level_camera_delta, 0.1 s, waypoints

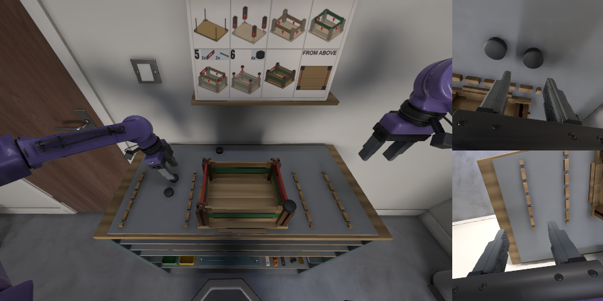R 423 339 307, 0 100 0, -100 0 1, 59. L -210 512 382, 26 97 -1, 1 0 100, 50. Base. Camera 592, 0 72 69, 100 0 0

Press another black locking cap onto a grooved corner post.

R500500499500500500500 L493538505501500501500 B500500500
